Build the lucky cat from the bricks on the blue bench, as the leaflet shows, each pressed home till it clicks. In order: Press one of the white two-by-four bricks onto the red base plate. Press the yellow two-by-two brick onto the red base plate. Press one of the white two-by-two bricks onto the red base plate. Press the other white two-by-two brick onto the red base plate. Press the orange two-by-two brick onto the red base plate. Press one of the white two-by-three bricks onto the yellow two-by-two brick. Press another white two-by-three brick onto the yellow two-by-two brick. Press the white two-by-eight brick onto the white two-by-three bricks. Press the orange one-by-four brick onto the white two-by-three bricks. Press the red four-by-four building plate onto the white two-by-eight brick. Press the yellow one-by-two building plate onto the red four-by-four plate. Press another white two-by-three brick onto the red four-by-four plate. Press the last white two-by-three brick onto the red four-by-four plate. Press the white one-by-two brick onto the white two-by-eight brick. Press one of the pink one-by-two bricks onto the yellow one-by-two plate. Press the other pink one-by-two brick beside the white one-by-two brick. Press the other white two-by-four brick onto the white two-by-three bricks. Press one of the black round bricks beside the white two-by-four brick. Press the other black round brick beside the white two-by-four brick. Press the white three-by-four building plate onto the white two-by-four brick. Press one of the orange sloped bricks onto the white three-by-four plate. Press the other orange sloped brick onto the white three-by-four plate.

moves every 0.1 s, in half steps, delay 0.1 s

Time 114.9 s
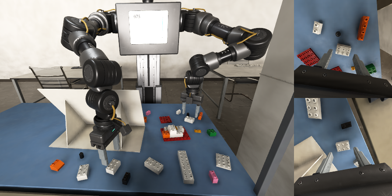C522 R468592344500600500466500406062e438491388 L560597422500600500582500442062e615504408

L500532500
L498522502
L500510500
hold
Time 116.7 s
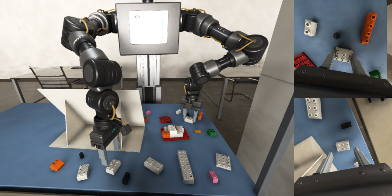C522 R468592344500600500466500406062e438491388 L560604422500600500582500442046e615509410

L493438493500502500500e487454471
L484428483500508498500e478442462
L480444476500516498500
L475468470500524500500
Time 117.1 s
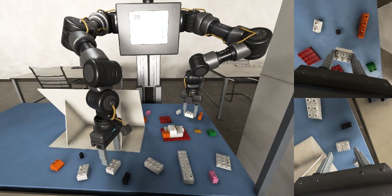C522 R468591344500600500466500406062e439491388 L558592420500600499579499439046e612499404

L474488464500528500500
L474496462500532500500
L474498464500532500500
L473498467500532500500
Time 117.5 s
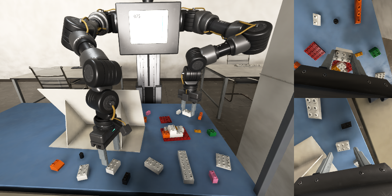C522 R468592344500600500466500406062e439491388 L553589412500600499564500423046e607496401

L471500467500532500500
L472502465500532500500
L474500464500532500500
L475500466498532500500
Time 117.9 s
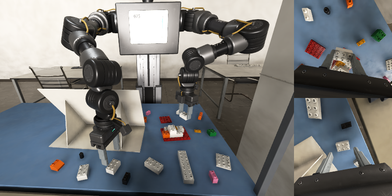C522 R468592344500600500466500406062e439491388 L548589406500600500547500412046e603496399

L473500467498532500500
L473500467500530500500
L472500465500530500500
L473502467500530500500e469488487
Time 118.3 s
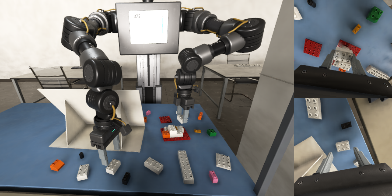C522 R468592344500600500466500406062e439491388 L542589399500600500525500403046e597494396

L475506470500524500500
L480510476498514500500
L488510485
hold
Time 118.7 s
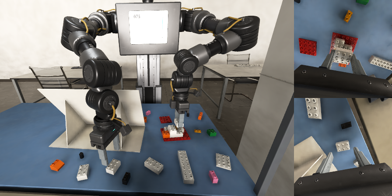C522 R468592344500600500466500406062e438491388 L537591392500600499509499400046e591493394

hold
hold
L502500500502500500500
L506500499
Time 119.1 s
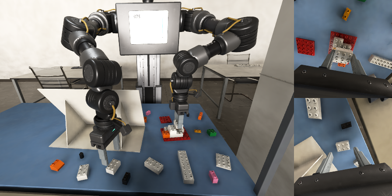C522 R468592344500600500466500406062e438491388 L537591391500600499508499400046e590494394

L510502499
L508506499
L502510500
L500512500
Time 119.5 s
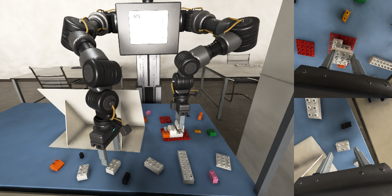C522 R468592344500600500466500406062e438491388 L538592391500600500508500400046e592494395

L498512500
L500512500
L502510500
L502510500
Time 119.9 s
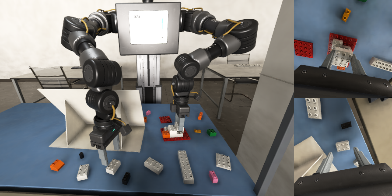C522 R468592344500600500466500406062e438491388 L538595391500600500508500400046e591496395

L502510502
hold
hold
hold
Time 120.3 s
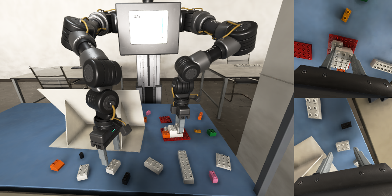C522 R468592344500600500466500406062e438491388 L538596391500600500508500400046e591497395

hold
L498500498
L494502497
hold
hold
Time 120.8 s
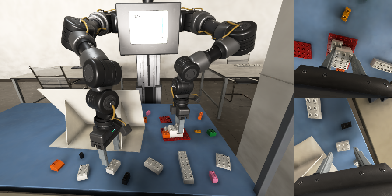C522 R468592344500600500466500406062e438491388 L538597391500600500508500400046e590497395

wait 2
L500502500
L500504500
hold
L500502500
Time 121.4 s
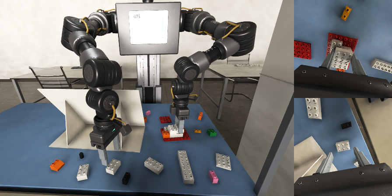C522 R468592344500600500466500406062e438491388 L538597391500600500508500400046e590498395

L500502500
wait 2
L500504500
L500508500
L500512500
L500516500
L500518500
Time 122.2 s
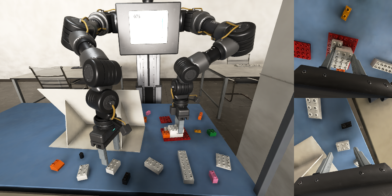C522 R468591344500600500466500406062e438491388 L538598391500600500508500400046e590498396

L500518500
L500516500
hold
hold
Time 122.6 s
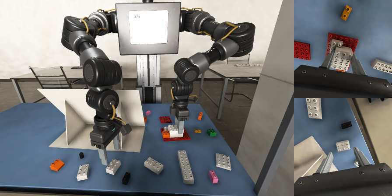C522 R468591344500600500466500406062e438491388 L538598391500600500508500400046e590499396

L500502498
hold
hold
hold
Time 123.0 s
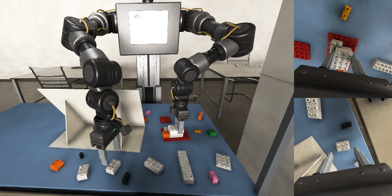C522 R468592344500600500466500406062e438491388 L538598390500600500508500400046e590499396

hold
L500500500
R500500500
hold
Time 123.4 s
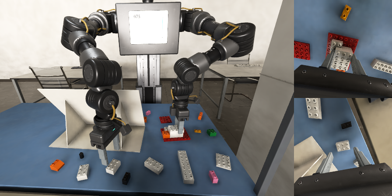C522 R468592344500600500466500406062e438491388 L538598390500600500508500400046e590499396

hold
L500500500500500500514
L500500500500500500511
hold
hold
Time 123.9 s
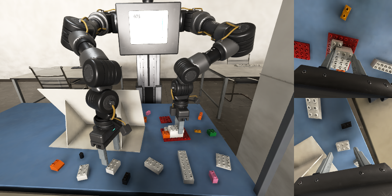C522 R468592344500600500466500406062e438491388 L538598390500600500508500400055e590499396

hold
hold
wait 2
L500486502
L500470502
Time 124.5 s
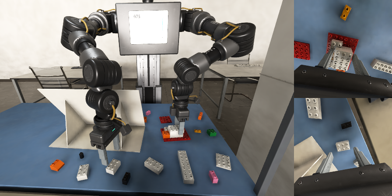C522 R468592344500600500466500406062e438491388 L538597391500600500508500400057e590498395

L499452492500496500500
L498446482500490500500
L497460472500480500500
L496482464500470500500
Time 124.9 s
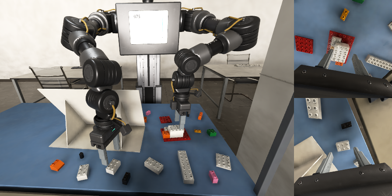C522 R468592344500600500466500406062e438491388 L537588388500600500513500401057e591493394

L496496460502466500500
L496500462500466500500
L498500464500466500500
L499500466500466500500
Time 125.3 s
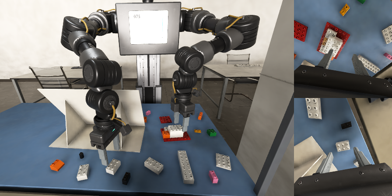C522 R468592344500600500466500406062e438491388 L537587379500600500540500408057e590492394

L497500466500466500500
L497500466500466500500
L499500466500466500500e486498497
L499500466498466500500e486498497
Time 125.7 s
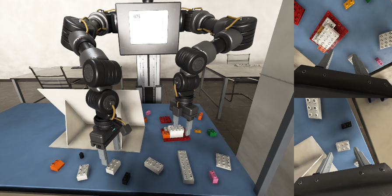C522 R468592344500600500466500406062e438491388 L536587373500600500559501419057e588493393

L498500464498466500500e484500498
L496502464500468500500e482504498
L496500464500468500500
L496500464500466500500
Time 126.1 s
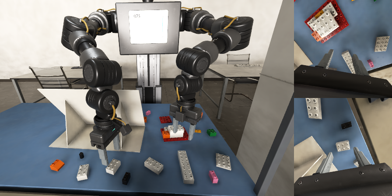C522 R468592344500600500466500406062e438491388 L536587364500600500579500438057e583493393

L496498462500466500500
L496498464498466500500
L496498464498466498500
L496500464500466500500
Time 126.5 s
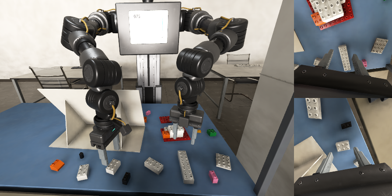C522 R468592344500600500466500406062e438491388 L535587357500600500590500457057e579494392

L494500462500466500500
L498502462498466500500
L498502464498468500500
L499506466500470500500
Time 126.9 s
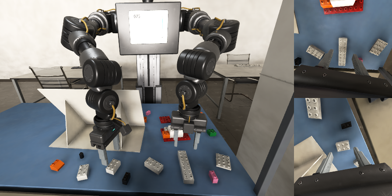C522 R468592344500600500466500406062e438491388 L535588349500600500598500481057e572495392

L497516470500478500500
L498524476500486500500
L499518486498492498500
L499506494
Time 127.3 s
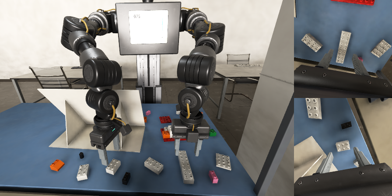C522 R468592344500600500466500406062e438491388 L534591344500600500600500496057e561497393

hold
hold
L500508500500500500491
L500520500
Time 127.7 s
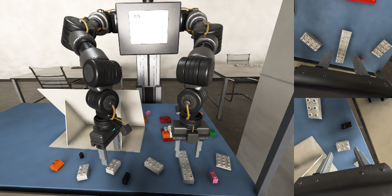C522 R468592344500600500466500406062e438491388 L534591343500600499600500496057e559498393

L498532500
L498540500e448528519
L500542500e438534524
L502538498500502500500e448536525
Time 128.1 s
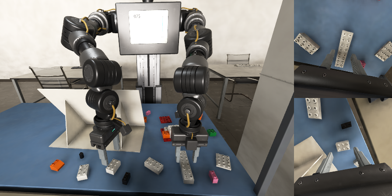C522 R468592344500600500466500406062e438491388 L534599344500600500600500497048e552502396

L500530496e476524516
L500520498500500500500e497512506
L502512502
hold
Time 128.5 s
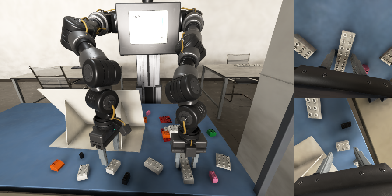C522 R468592344500600500466500406062e438491388 L534605343500600500600500496048e545508399

hold
hold
L500500500500500500460
L500500500500500500460
